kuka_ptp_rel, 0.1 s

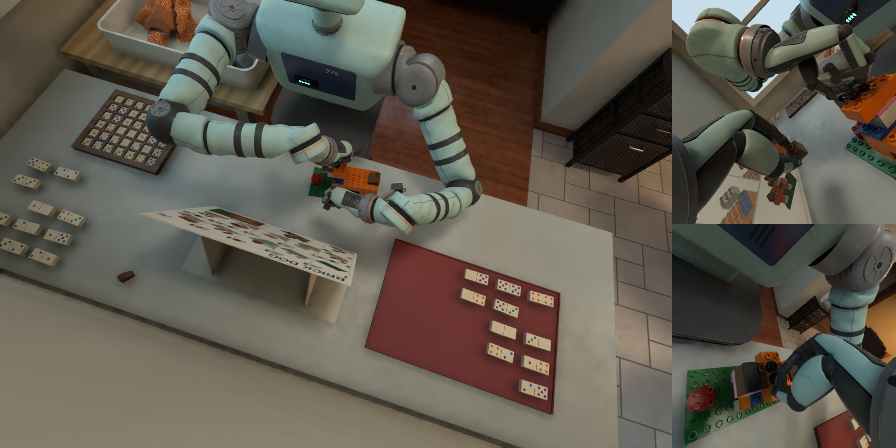R joints 102 27 -70 109 133 -73 -21, 306 108 865, -3 2 -100, -75 66 4, 0, tips 15 34 90, 16 42 91, 6 38 53. L joints 41 49 -9 120 134 -91 -9, 421 120 869, -10 -42 -90, 1 91 -42, 4, tips 15 -27 104, 15 -50 105, 6 -38 53. Torso joints 122. Base. Camera 777 199 1597, -39 -6 -92, -30 95 6

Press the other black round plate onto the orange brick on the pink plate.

R: PTP_REL {A1 -0.03, A2 -0.02, A3 -0.03, A4 0.01, A5 -0.06, A6 0.03, A7 0.00}
L: GRIP(0.0)
